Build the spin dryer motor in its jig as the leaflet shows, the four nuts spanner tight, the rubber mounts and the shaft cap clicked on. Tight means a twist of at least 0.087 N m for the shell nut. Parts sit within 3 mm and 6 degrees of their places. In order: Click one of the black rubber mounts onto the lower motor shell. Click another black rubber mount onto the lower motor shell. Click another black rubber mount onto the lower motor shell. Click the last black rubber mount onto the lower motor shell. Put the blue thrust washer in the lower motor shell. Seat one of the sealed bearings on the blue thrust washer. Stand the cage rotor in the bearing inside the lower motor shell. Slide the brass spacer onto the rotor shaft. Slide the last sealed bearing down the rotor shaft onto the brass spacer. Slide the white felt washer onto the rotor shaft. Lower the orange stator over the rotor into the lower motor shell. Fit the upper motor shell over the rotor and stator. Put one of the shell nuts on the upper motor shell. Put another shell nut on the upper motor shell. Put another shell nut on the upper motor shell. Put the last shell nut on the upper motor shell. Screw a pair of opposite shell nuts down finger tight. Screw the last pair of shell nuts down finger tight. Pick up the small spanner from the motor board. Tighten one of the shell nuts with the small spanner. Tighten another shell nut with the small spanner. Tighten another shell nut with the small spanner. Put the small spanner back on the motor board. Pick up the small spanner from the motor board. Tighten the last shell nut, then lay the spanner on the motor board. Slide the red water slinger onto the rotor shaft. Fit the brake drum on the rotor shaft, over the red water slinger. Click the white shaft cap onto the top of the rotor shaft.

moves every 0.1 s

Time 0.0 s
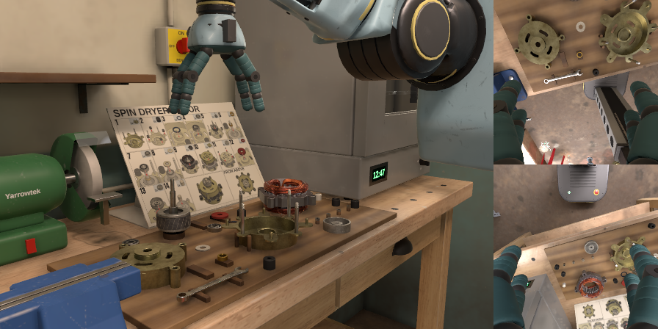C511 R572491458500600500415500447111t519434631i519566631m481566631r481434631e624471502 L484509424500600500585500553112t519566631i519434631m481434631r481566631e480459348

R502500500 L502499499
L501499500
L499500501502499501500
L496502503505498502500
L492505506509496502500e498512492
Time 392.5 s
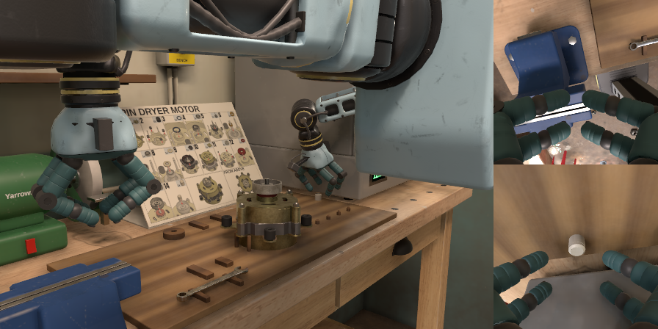C511 R547571537529593522440500580050t519467617i519533617m481533617r481467617e600497501 L455540367500600500584500554010t519513609i519487609m481487609r481513609e473488292

hold
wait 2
R501501500t500510492i500490492m500490492r500510492
R501503500500500501500
R500504500t500510494i500491493m500490493r500509493
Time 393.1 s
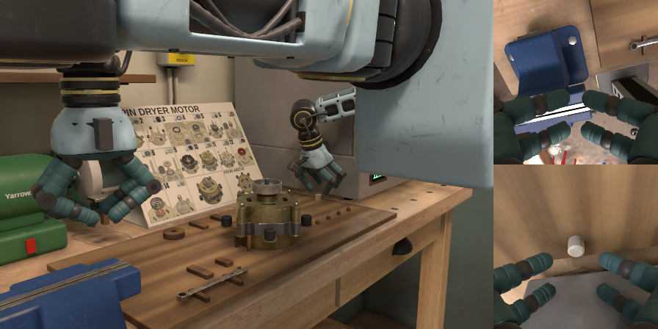C511 R547572537529593522440500580036t519474611i519527612m481527612r481473612e600497501 L455540367500600500584500554010t519513609i519487609m481487609r481513609e473488292

R500504500t500510498i500492497m500491497r500508497
R500503500t500505500m500494499r500508499
R501503500t500505500i500495500m500495500r500505500
R501503499t500501500i500499500m500499500r500501500
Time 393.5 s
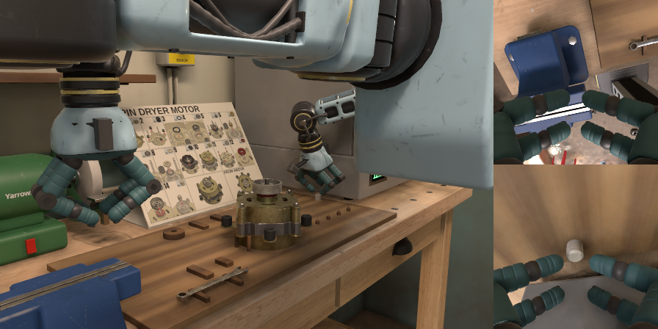C511 R547573538528593522440500580021t519482609i519519609m481519609r481482609e600498501 L455540367500600500584500554010t519513609i519487609m481487609r481513609e473488292

R501503499t500503498i500497498m500496498r500503498
Rt500501500i500497500m500498500r500502500
R501501500t500502499i500496498m500497498r500504498
Rt500504498i500494497m500494497r500506497
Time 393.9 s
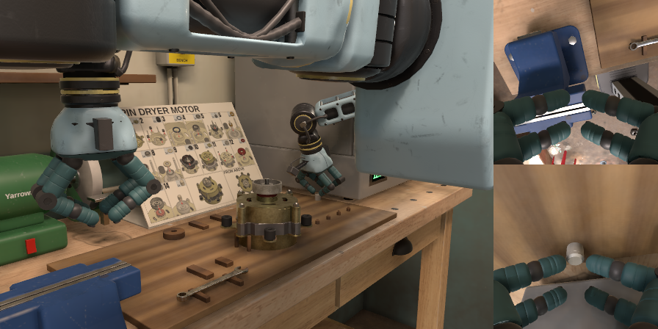C511 R547574537528593522440500580016t519484608i519516608m481516608r481484608e600498501 L455540367500600500584500554010t519513609i519487609m481487609r481513609e473488292

Rt500500501i500500501m500500501r500500501
hold
Rt500503501i500497502m500497502r500503502
R501499499499500500500t500505500i500496501m500496501
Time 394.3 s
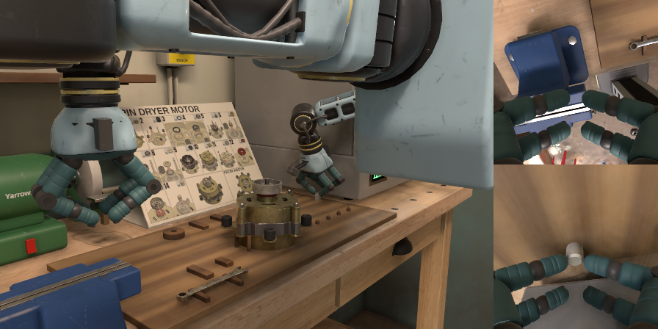C511 R547574538528593522440500580011t519487609i519514609m481514609r481486609e600498501 L455540367500600500584500554010t519513609i519487609m481487609r481513609e473488292

R501498499t500505500
Rt500505500i500495500m500495500r500505500
R501500499t500499500i500500499m500495500r500505500
Ri500500499m500495500r500505500
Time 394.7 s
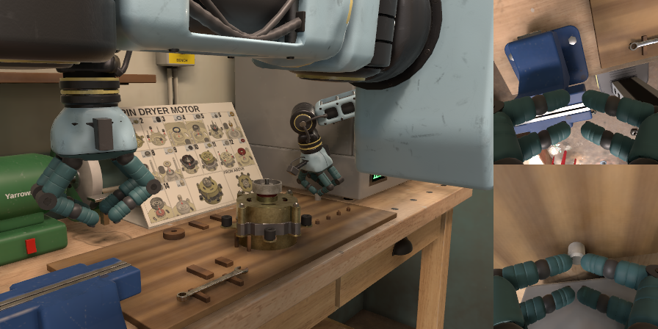C511 R547574537528594521440500580007t519489610i519512610m481508609r481492609e600498501 L455540367500600500584500554010t519513609i519487609m481487609r481513609e473488292

Rt500499499m500495500r500505500
Rt500503498i500496498m500499498r500501498
Rt500504498i500495497m500498497r500502497
hold
R500498500t500504498i500494497m500497497r500503497
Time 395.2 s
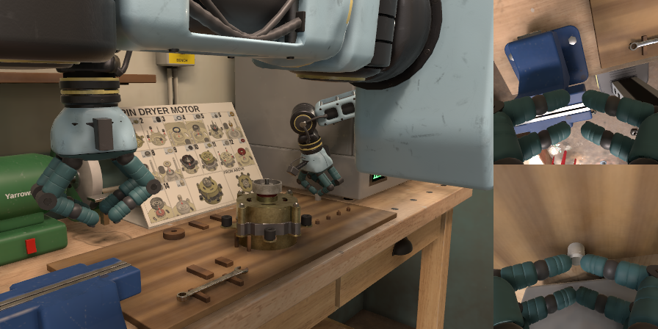C511 R547574537528594521440500580006t519489609i519512609m481507608r481494608e600498501 L455540367500600500584500554010t519513609i519487609m481487609r481513609e473488292

R500492498t500505498
R498484495t500505497i500493495m500496497r500504497
R494475486
R488469475t500505496i500491494m500495497r500505497
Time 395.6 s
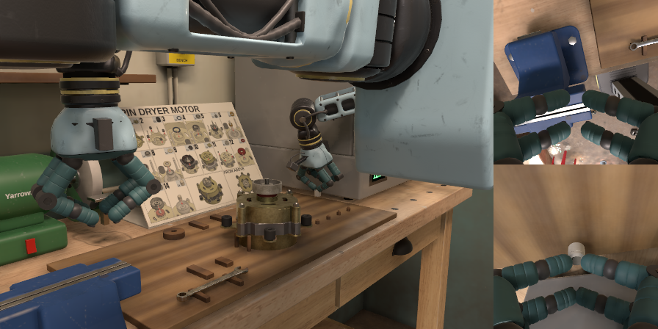C511 R546570536528594521440500580006t519490609i519512609m481506607r481494607e600497501 L455540367500600500584500554010t519513609i519487609m481487609r481513609e473488292

R482469461
R476471450
R473474444e481492502
R472475442
